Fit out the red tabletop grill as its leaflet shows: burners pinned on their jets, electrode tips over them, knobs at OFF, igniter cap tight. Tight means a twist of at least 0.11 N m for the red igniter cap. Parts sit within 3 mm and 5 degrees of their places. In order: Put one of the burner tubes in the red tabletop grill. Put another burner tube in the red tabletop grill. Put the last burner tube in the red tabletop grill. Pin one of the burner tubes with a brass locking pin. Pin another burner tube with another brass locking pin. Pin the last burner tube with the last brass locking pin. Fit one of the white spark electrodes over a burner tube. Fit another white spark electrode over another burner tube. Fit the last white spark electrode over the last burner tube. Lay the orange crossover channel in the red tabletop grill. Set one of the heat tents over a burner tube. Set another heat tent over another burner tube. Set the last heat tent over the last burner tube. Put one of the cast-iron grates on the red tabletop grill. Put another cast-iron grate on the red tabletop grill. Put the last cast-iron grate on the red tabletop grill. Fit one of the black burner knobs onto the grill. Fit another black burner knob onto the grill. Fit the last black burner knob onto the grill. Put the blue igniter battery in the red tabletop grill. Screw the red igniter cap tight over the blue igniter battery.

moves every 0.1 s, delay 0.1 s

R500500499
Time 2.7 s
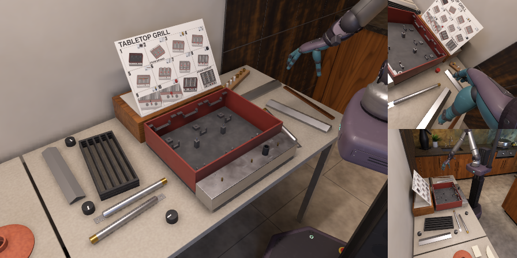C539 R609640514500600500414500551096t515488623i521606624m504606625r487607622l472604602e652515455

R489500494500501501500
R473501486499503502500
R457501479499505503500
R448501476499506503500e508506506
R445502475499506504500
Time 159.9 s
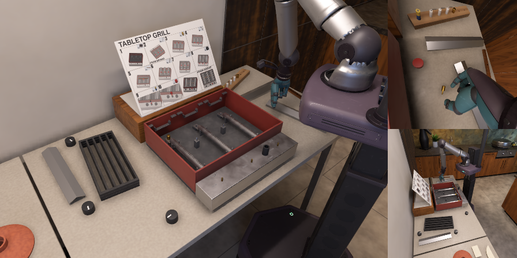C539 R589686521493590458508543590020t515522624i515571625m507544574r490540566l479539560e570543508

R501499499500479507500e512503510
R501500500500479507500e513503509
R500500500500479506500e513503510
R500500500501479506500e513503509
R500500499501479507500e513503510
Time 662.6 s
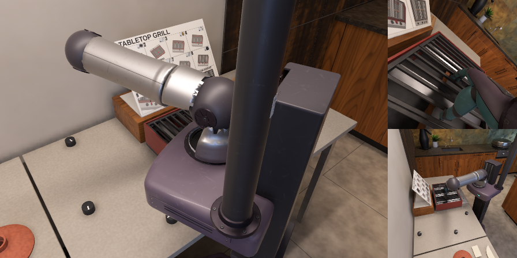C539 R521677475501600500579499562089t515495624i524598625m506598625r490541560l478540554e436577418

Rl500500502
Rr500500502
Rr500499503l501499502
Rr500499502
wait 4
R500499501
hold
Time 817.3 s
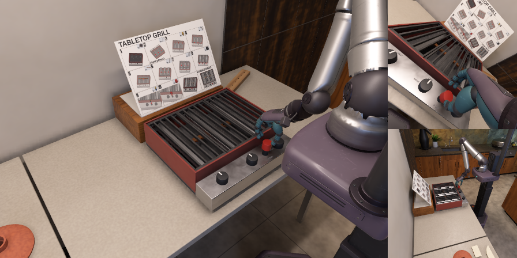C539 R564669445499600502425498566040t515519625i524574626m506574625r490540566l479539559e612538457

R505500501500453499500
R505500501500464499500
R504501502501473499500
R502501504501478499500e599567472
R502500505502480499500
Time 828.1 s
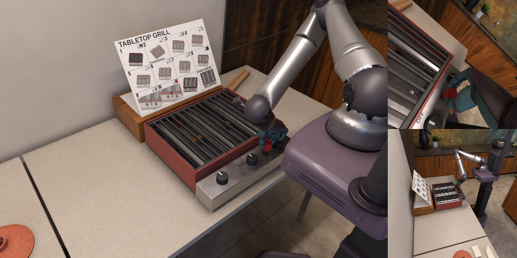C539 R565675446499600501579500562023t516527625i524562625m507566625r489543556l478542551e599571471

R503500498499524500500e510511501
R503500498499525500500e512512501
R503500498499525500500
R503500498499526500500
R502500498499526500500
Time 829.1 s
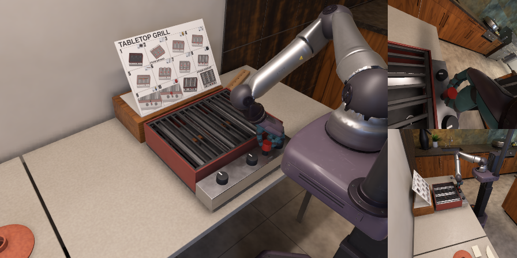C539 R566675446500600502600500497023t516526625i524562625m507566625r489543556l478542551e606579471

R502501498499511501500
R502501498500507501500
R501501498500504500500
hold
hold
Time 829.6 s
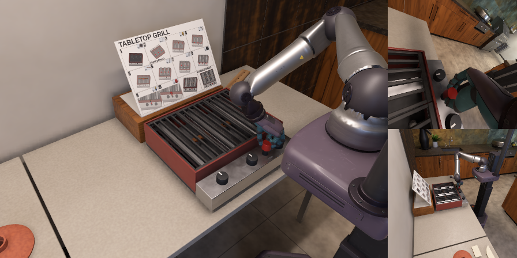C539 R566676446500600502599500487023t515526625i524561625m507566625r489543556l478542551e608579471

hold
R501500497499508500500
R501500497499516500500
R501500497499522500500
R501500496500524501500
R501500496500525501500e517509497
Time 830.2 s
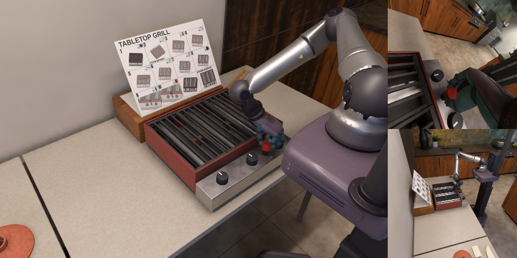C539 R566676446501600501596500471023t515526625i524561625m507566625r489543556l478542551e611580471

R500500496500525501500e518509497
R500500497499526500500e519509497
R500500497499526500500e518508496
R500500497499526500500e519507496
R500500497500525501500e520506495
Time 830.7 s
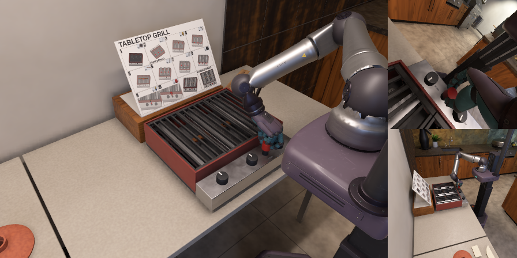C539 R566676445501600501582500442023t515526625i524561625m507566625r489543556l478542551e617583470

R500500497500525501500t501525492i498491497e520506495
R499500497500525501500
R499500497500523501500
R499500497500519501500
R499500497500515501500
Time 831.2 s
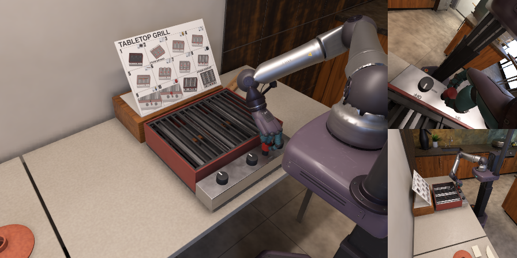C539 R566676445501600501558500418023t515526625i524561625m507566625r489543556l478542551e625585468

R499500497500511501500
R499500497500507500500
R499501497500504500500
hold
hold
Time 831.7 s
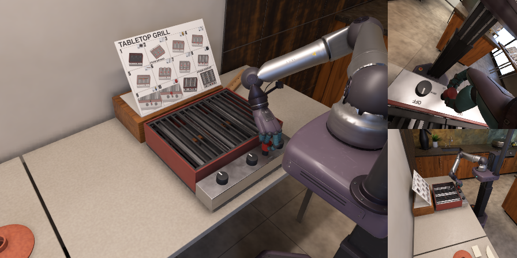C539 R566676445502600501545500411023t515526625i524561625m507566625r489543556l478542551e628585467

R499500497500501501500
hold
hold
R499500497499508501500
R499500497499515501500
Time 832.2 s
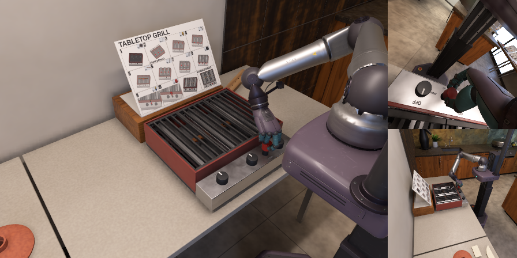C539 R566676445502600501543500410023t516526625i524561625m507566625r489543556l478542551e629585466

R499500497500522501500
R499500497500524501500
R499500497500525501500
R499500498500525501500e524506488
R499500498500526501500
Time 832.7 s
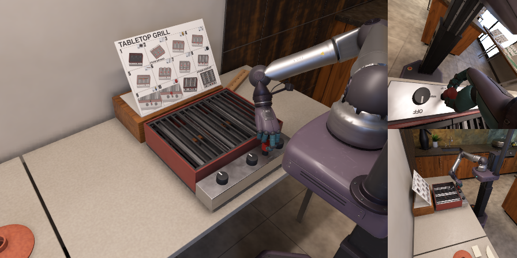C539 R566676445501600500513500401023t516526625i524561625m507566625r489543556l478542551e637586463

R499500498500526501500
R498500498500526501500
R498500498500525500500
R498500498500525500500
R498500498500525501500
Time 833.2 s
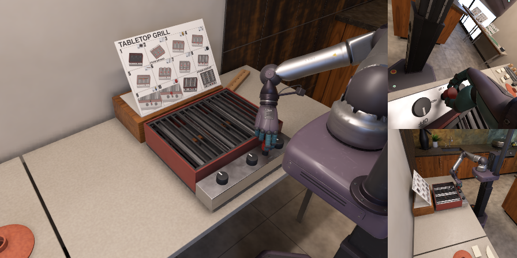C539 R566676445502600500481500402023t515526625i524561625m507566625r489543556l478542551e644587458

R498500498500526501500e524501483
R498499498500526501500e524502482
R498499498500526501500e522502482
R498500498501525501500e521501482
R498500498501525501500
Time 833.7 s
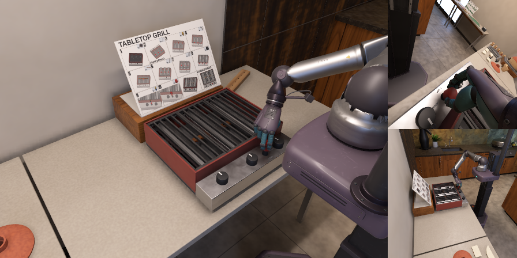C539 R566676444502600499448500414023t515526625i524561625m507566625r489543556l478542551e653587452

R498500499501525501500
R498500499500523501500
R499499499500519500500
R499499499500515500500
R499499499500511500500
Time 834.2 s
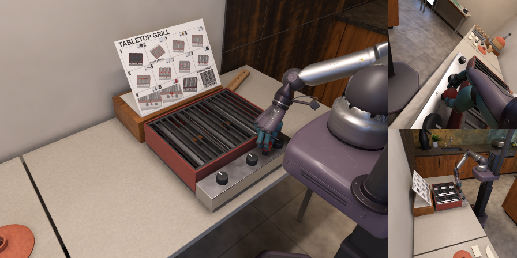C539 R566676444501600499425500434023t515526625i524561625m507566625r489543556l478542551e659585446

R499499499501507501500
R499500499501504501500
hold
R499500499500501500500
hold
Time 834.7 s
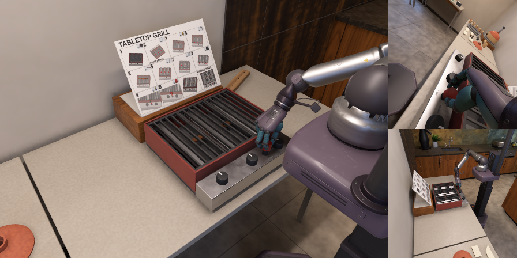C539 R566676444501600499419500441023t515526625i524561625m507566625r489543556l478542551e661584444

hold
R499499499500507500500
R499499499500514500500t503525491i498492497m499490496
R499500499500519500500
R499500499500521500500
R499500499500521500500
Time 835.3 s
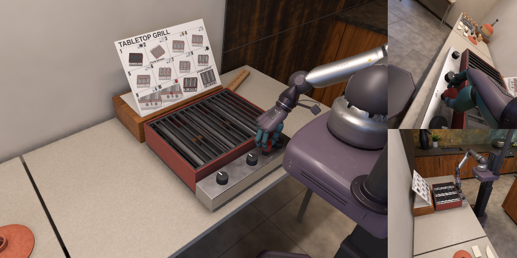C539 R566676444501600499412500453022t516527624i524562625m506566625r489543556l478542551e663582442

R499500499501522500500e505485493
R499500500501522500500e502481496
R500500500501522500500e496475500
R500500500500522500500e488467507
R500500500500521500500e481462512
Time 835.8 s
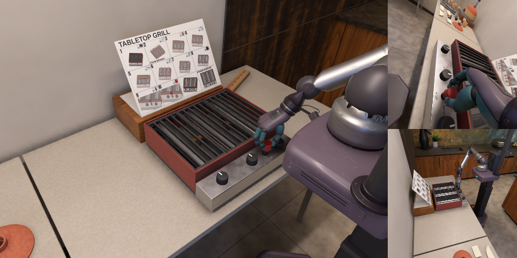C539 R566676444501600499401501485022t516528624i524563625m506567625r489543556l478542551e663573441

R500500499500519500500e489476507
R499500499500516500500t500523492i498490497m500488496e506503494
R499500499500513500500e524530480
R499499499500510500500e531546471
R500499500500507500500e526543473
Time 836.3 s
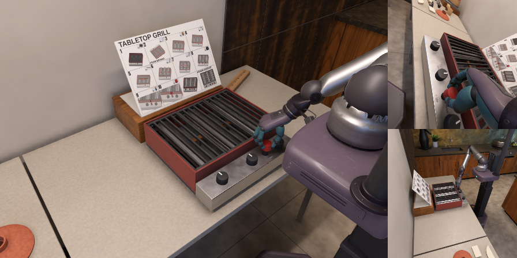C539 R565676444500600499400500505022t515527624i524562625m507567625r489543556l478542551e663570441

Re518532479
hold
hold
hold
hold
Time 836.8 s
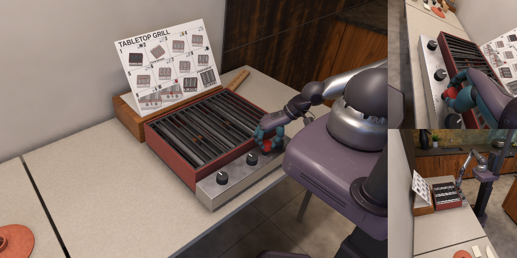C539 R565676444500600499401500510022t515528624i524563625m507567625r489543556l478542551e670582433

Rt501518495i499493498m499491497
Rt500506498i500498499m500497499
Rt500499500i500501500m500501500
Rt500497500i500503500m500503500
R500500500t500495500i499505500m500505500
Rt500494500i500510500m500507500r500498504l500498504
Rt500496500i499510500m500504500r500499503l500499503
Ri500505500m500501500r500498507l501498506
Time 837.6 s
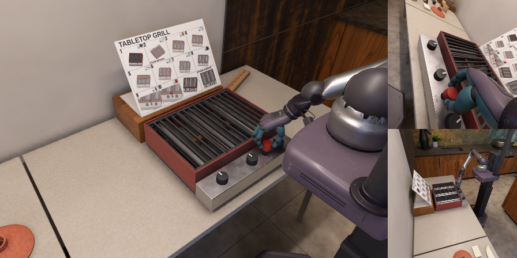C539 R566676445500600499401500510036t515521624i524571625m507574625r490542558l478541553e670582433

Rr500500504l501500503
Ri500498500r500500504l500500503
Rm500499500r500500502l500500502
Rr500500502
Rt500501500
Rr500500501l501500501
Rr500499501
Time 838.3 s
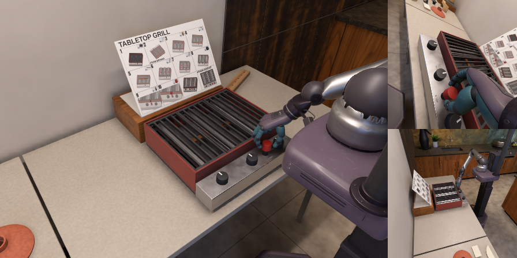C539 R566676445500600499401500510037t515521624i524573625m507573625r490541565l479540559e670582433

hold
Rr500499501l500499501
R499496500t500498500i500502500m500501500
R499489500
R499483500
R500479499m500501500
R500482499500494500500
R501489499500483500500e494484506
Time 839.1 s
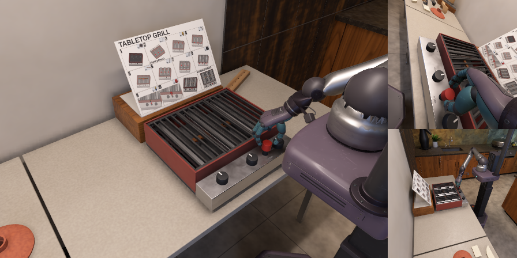C539 R565672445500600499401500510040t515519624i524575625m507574625r490540566l479539560e670578433

R500495500500473500500e497505506
R499498500500464500500e500526506
R498499499500455501500
R498498498500446502500
R499499498499441502500
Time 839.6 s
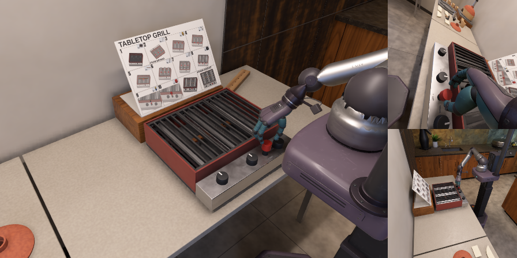C539 R566669445501600499405501468041t515519624i524575625m507574625r490540566l479539560e667583437

R499499498499439501500e465522540
R499500499499439501500e458516543
R499500500500438501500e452509544
R499500500500438501500e447503543
R500499499500438500500e446498540
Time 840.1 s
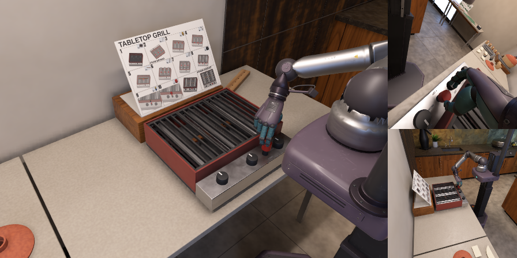C539 R565669444499600499453499412041t515519624i524575625m507574625r490540566l479539560e656589450

R500500499500439500500e444497536
R500500500501439500500e443494532
R500500500501439500500e445491528
R500500500501439500500e446490524
R501499500501439500500e450490519
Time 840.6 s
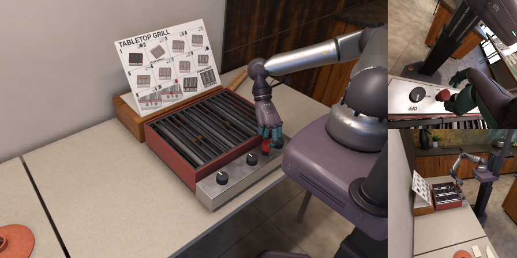C539 R565669444499600499544499410041t515519624i524575625m507574625r490540566l479539560e630587466

R501499500501439500500
R501499499501439500500e453479512
R500500499501439500500
R500499499500439500500e454464506
R500499499500439500500e458464502
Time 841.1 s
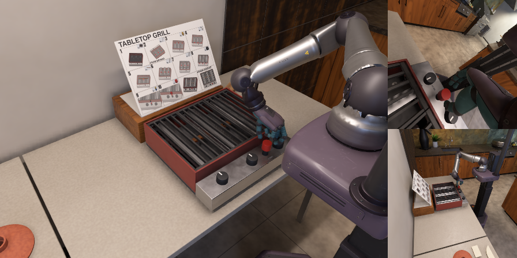C539 R565669444499600499597500474041t515519624i524575625m507574625r490540566l479539560e612579471

R500499499500439500500e465467500
R500500499500439500500e475475499
R500499499500439501500e483477497
R500499499500439501500e489476496
R500499499500439501500e495474494
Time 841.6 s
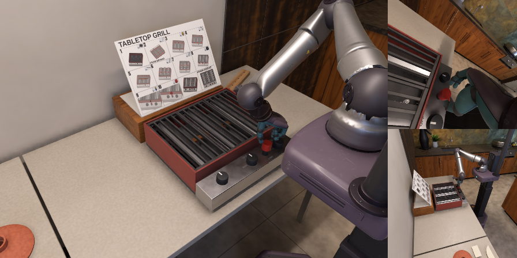C539 R565669445500600498583501556041t515519624i524575625m507574625r490540566l479539560e602567470

R501499498500445501500e500475493
R501499498500462501500e503482495
Re502490497
hold
hold
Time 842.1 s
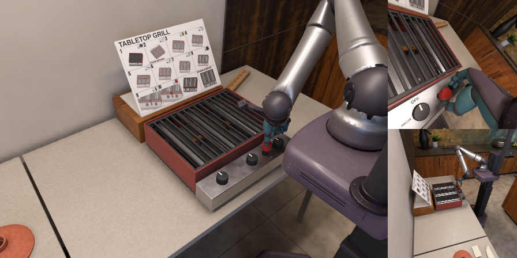C539 R565669444500600498538502593041t515519624i524575625m507574625r490540566l479539560e602560469

R501499499501500500500
R501499499
hold
hold
R500503500
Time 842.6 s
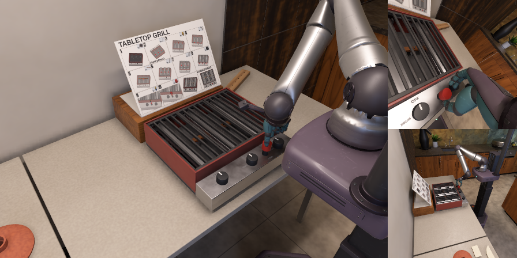C539 R565669444500600499537501593041t515519624i524575625m507574625r490540566l479539560e602560469

R500506500
R500510500
R501511501
R501512501501501500500
R501512501501501499500
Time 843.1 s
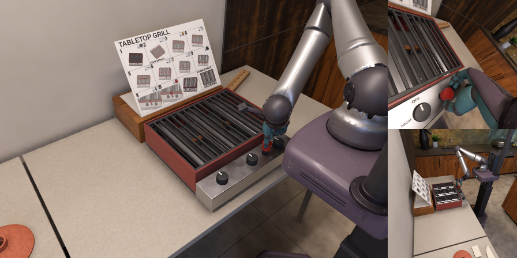C539 R565672445500600499538501593041t515519624i524575625m507574625r490540566l479539560e600564470

R500510500
R500508500e497511502
R501505499501500500500e500508501
hold
R501501499
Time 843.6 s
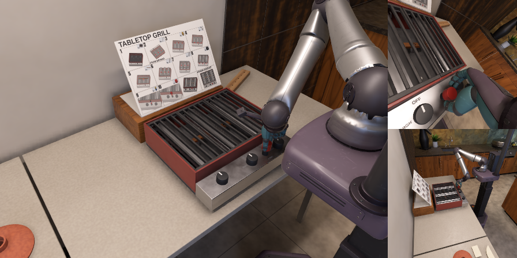C539 R565676445501600500538500592041t515519624i524575625m507574625r490540566l479539560e599567470

hold
hold
Rt500505500i500495500m500495500
hold
Ri500495500m500495500
Rt500503500i500495500m500495500
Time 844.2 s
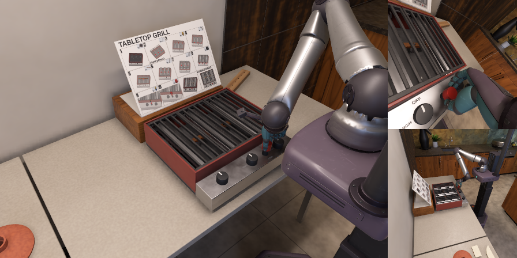C539 R565676445501600500538500592033t515523624i524570626m507570625r490540566l479539560e599568470

Rt500503500i500495500m500495500
Rt500499500i500495500m500495500
Rt500498500i500494500m500500499
Rt500506499i500497499m499496498
R500500498t501517496i499493497m499492496r500500497l500501498
Rt502524493i498490496m499488496l501500497
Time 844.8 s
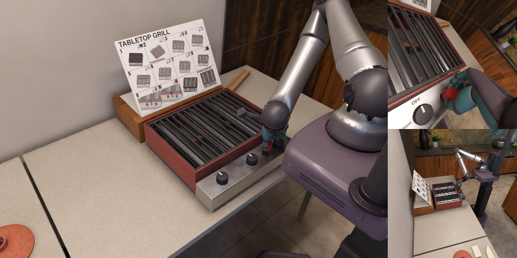C539 R565676445501600500538500592026t515525624i524565625m506566625r490540565l478539559e599568470

Rt502517495i499491497m500491497l501501497
Rt502516496r500500497l501501497
hold
Rr500500497l500500498
Ri498490497r500501497l500500498
Rt502519495i498489497m500490497l500500498
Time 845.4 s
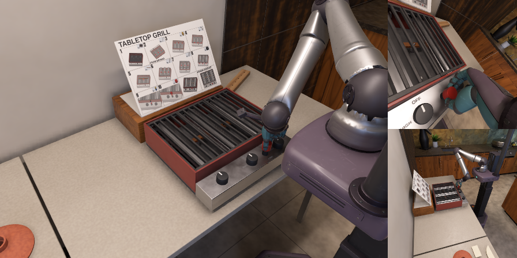C539 R565676445501600500538499592025t515526624i524565625m506566625r490540560l479540554e599568470

Rt502521494i498488497m500489496r500501497l500501498
Rt502523493i498487496m499487495l500501498
Rr500501498
R501499499500505500500l500501498
R501499499500513500500t503523493r500501499
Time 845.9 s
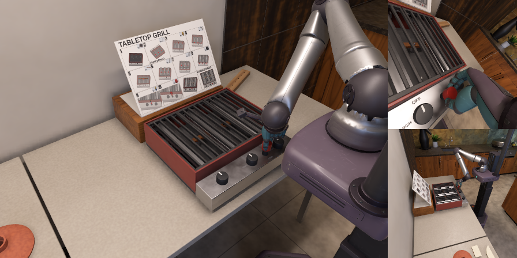C539 R565676445501600500539499592024t514526624i524565625m506566625r490542557l478541551e599568470

R501499498500519500500
R502499498500522500500
R501499498500523500500e504513503
R501499498500524500500
R501499498500524500500
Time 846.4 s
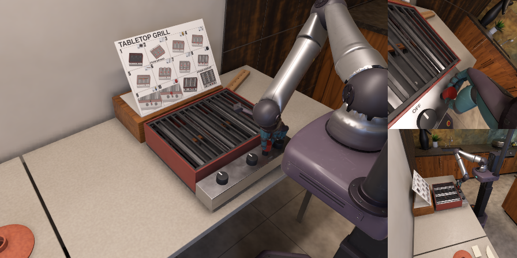C539 R566676445501600500564499577024t515526624i524565625m505565625r490542556l478542551e599572471

R502499498500524500500
R501499498500524500500
R501499499500524500500e508511501
R501499498500524500500e508512501
R501499498500524500500e509511501
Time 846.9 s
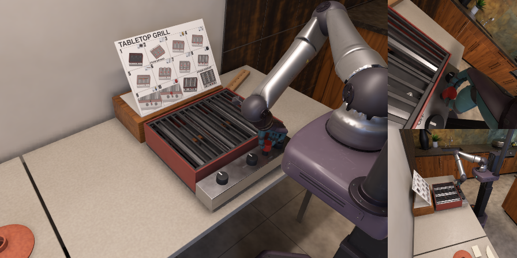C539 R566676445501600500584499555024t516526624i524565625m505565625r490542556l478542551e601575472

R501499498500524500500e509510501
R501499498500524500500
R501499498500524500500t500524493m500489496r500501499
R501499498499524500500
R501499498499523500500
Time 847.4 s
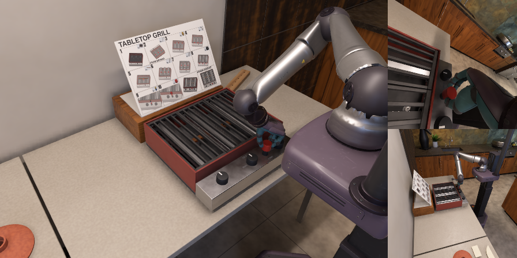C539 R566676445501600500597499524024t516526624i524565625m505565625r490543556l478542550e604580472

R501499498500523500500e511509499
R501499498500522500500
R501499498500519500500
R501499498500515500500
R501499498500511500500
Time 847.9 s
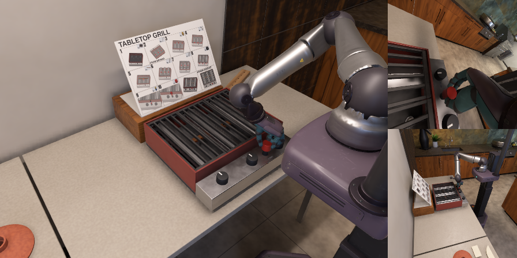C539 R566676445500600499600500493024t515526624i524565625m506565625r490543555l478542550e609583471

R501499498500508500500
hold
hold
R500499498500501500500
hold
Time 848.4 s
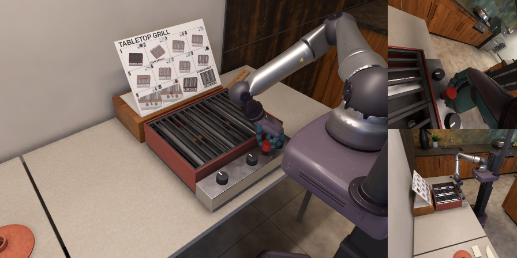C539 R566676445500600499599500486024t515526624i524565625m506565625r490543555l478542550e610583471

hold
R500499498500507500500t499524492
R501500498500515500500
R501500498500522500500e514508498
R500500498500524500500e516509498
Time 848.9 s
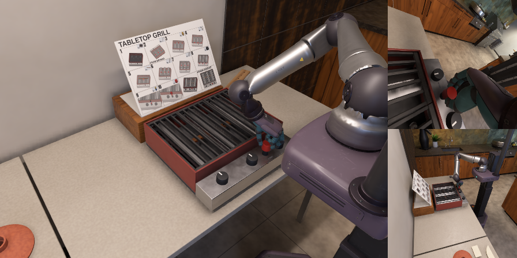C539 R566676445500600499597499476024t515526624i524565625m506565625r490543555l478542550e611584471

R500500498500525500500e517509497
R500500498500525500500e517508497
R501500498500525500500e518506496
R501500498500525500500e519507495
R501499498500525500500
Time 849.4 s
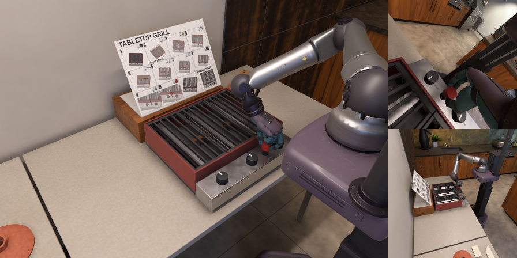C539 R566676445500600499583499445024t514526624i524565625m506565625r490543555l478542550e618587470

R501499498500525500500
R501499498500525500500
R500499498500525500500
R500499498500522501500
R500499498500519501500
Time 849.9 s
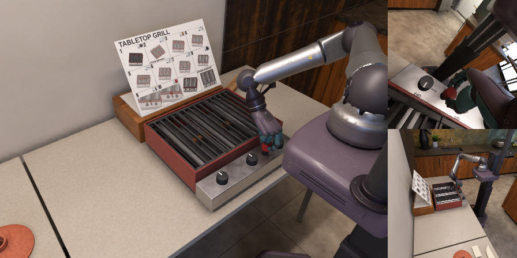C539 R566676445500600499559499420024t513526624i524564625m506565625r490543555l478542550e625589467

R500499498500514500500t502524492
R500500498500511500500
R500500498500507500500
hold
R500499498500502500500
